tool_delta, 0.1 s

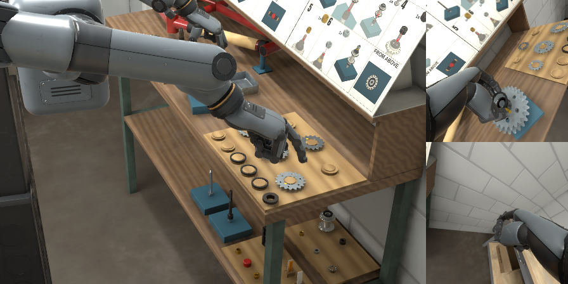R 98 731 1027, 9 100 -1, 99 -9 -12, 0, tips 35 77 95, 30 110 121, 6 40 65, -13 38 60. L -12 925 1835, -1 100 0, -100 -1 4, 37, tips 16 -16 124, 26 -70 125, 6 -69 124, -13 -42 58. Base. Camera 1094, 0 56 83, 100 0 0

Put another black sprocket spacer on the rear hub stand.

R500500500t500500500i500499500m500500500r500500500 L496502510500500500486t500492499i500503499m500504499r500500500 B500500500
